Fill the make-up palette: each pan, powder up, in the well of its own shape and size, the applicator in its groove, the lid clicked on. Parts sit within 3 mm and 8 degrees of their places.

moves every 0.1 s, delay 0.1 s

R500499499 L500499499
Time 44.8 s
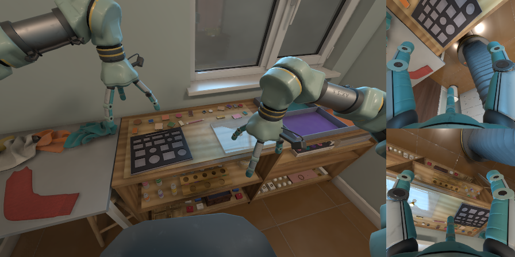C543 R546595321500600500400500491142t500418647i571541647m429541647e612553302 L449569346500600500600500508142t500582647i571459647m429459647e399525299 E495542

B501500503
B502498510
R499499499 L499499499 B505496520
L499499499 B508494530
B511493540
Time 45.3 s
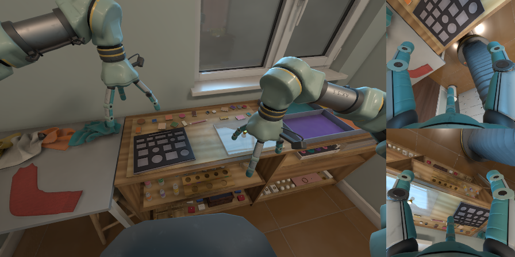C543 R545595324500600500401500489142t500418647i571541647m429541647e610553306 L447569346500600500599500511142t500582647i571459647m429459647e398525298 E495542

B513492549
B515490558
B517489565
B519488572
B520487577
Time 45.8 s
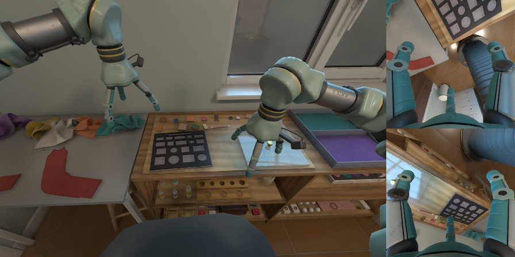C543 R547597329500600500401500485142t500418647i571541647m429541647e613555314 L448571348500600500599500515142t500582647i571459647m429459647e401526297 E495542

B521486582
B522486584
B523486586
B523486586
B523486585
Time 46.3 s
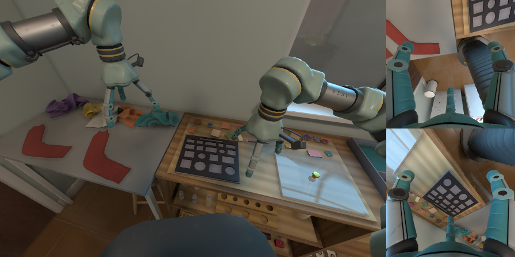C542 R548597331500600500401500485142t500418647i571541647m429541647e614555316 L449571349500600500599500515142t500582647i571459647m429459647e402526298 E495542

B522487582
R499498498 B521487579
B520488574
B518488568
B516490561
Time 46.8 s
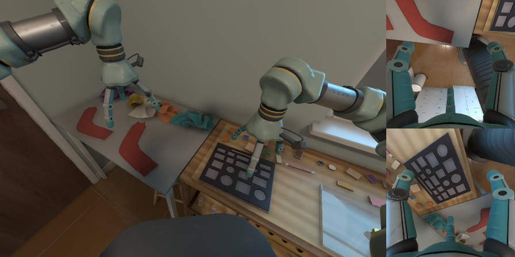C542 R543593329500600500401500486142t500418647i571541647m429541647e609551313 L444567348500600500599500514142t500582647i571459647m429459647e396522298 E495542

B513491553
B511493544
B509494534
B507495524
B503497514
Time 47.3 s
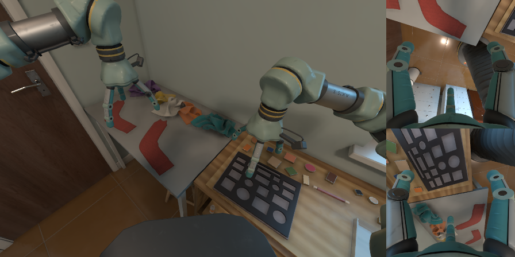C542 R547594327500600500401500489142t500418647i571541647m429541647e613553310 L450568350500600500599500511142t500582647i571459647m429459647e400524302 E495542

hold
hold
hold
hold
hold
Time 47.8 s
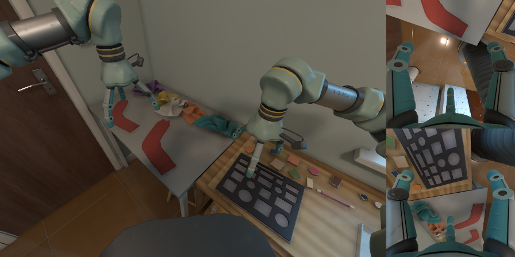C543 R548595326500600500400500491142t500418647i571541647m429541647e613553308 L450569350500600500600500509142t500582647i571459647m429459647e400524302 E495542

hold
hold
hold
E499500
E484504
E456512
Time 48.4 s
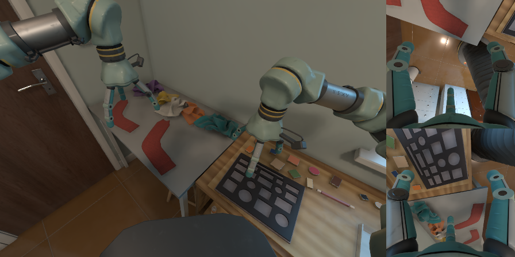C543 R548595326500600500400500491142t500418647i571541647m429541647e613553307 L450569350500600500600500509142t500582647i571459647m429459647e400525302 E494542

E421522
E390531
E371536
E368536
E384531
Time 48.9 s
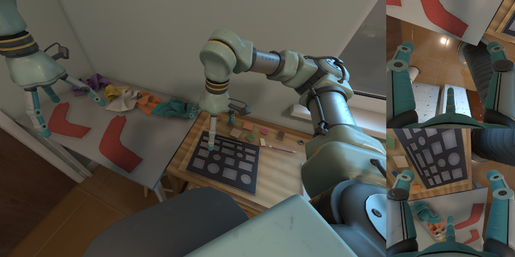C547 R514590337500600500408500460142t500418647i571541647m429541647e582548340 L413564330500600500592500540142t500582647i571459647m429459647e381520269 E468550

E415523
hold
hold
hold
hold
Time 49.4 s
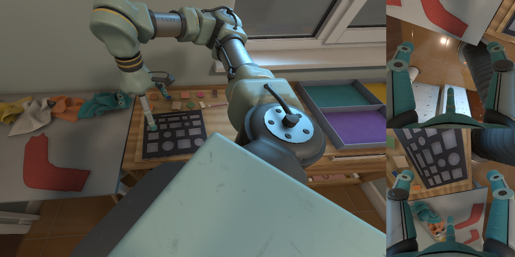C555 R465595331500600500438500421142t500418647i571541647m429541647e524554365 L381569276500600500562500579142t500582647i571459647m429459647e381525207 E447555

hold
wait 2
R499502504t500507500i494496500m506496500 L497499495500499500500
R498506511t500512500i490494500m510494500 L492499489500497500500
R495512522500499500500t500511500i490495500m510495500 L483499479500494500500
R492518532t500509499i491495499m509495499 L474499469500490500500
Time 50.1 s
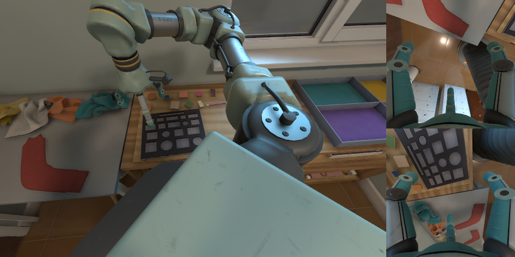C556 R463597333500600500440500420126t500429647i562535647m438535647e523554366 L378569272500600500559500581142t500582647i571459647m429459647e381525203 E447555

R489526545t500506500i491495500m509495500 L466499456500487500500
R487533555500499500500t500505500i491494500m509494500 L459499444500484500500
R485539564501499500500t500506500i490494500m510494500 L455499432500481500500
R484542569t500507500i490494500m510494500 L454499423500479500500
R483544571501498501500t500508500i490495500m510495500 L456499414500477500500
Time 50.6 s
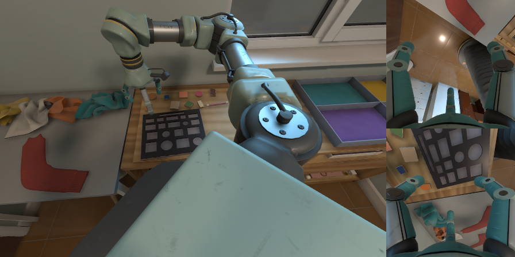C556 R458608352500600499441499419102t500437647i549528647m451528647e527558366 L364569254500600500542500591142t500582647i571459647m429459647e379526189 E447555

R483544572t500508500i490494500m510494500 L460499408500477500500
R483545572t500508500i490494500m510494500 L466499406500476500500
R483545571t500508500i490494500m510494500 L472499406500477500500
R484544566502499500500t500508500i495498500m505498500 L479499411499478500500
R486541561t500511500i495497500m505497500 L485499417499480500500
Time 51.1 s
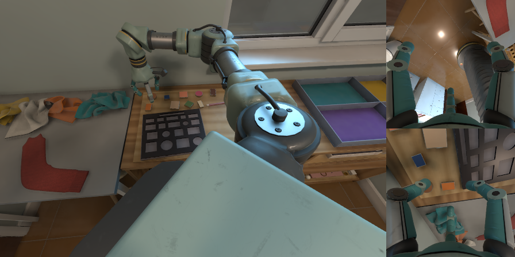C556 R451629384500600499442499419070t500451647i534520647m466520647e519566365 L348569214500600501508499600142t500582647i571459647m429459647e385529156 E447555

R488536550502498501500t500512500 L492499428499483500500
R491530540501498501500t500503500i495497499m505497499 L496499440499486500500
R494522527t500512497i482489494m518489494 L499499455499490500500
R496515516t500504499i496498499m504498499 L500499470499493500500
R498508508t500514497i488493496m512493496 L501498483
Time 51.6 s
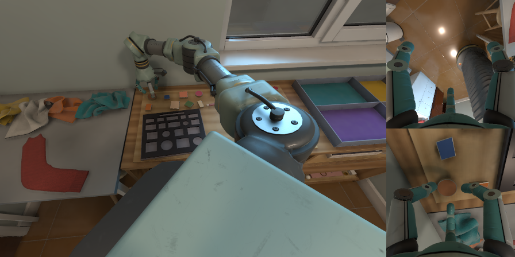C555 R447641400500600499444500417041t500466645i522512644m478512644e505572361 L345570191500600500489500599142t500582647i571459647m429459647e391532142 E447555

Rt500498502i509506503m491506503
hold
Rt500494502
hold
hold
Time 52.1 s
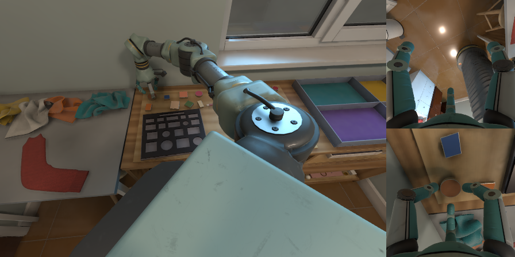C555 R447642401500600500444500417055t500464647i531518647m469518647e504572360 L345569189501600500487500599142t500582647i571459647m429459647e392533141 E447555

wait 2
R502498498 L502497500
hold
L503497499
R502498499
L502498499
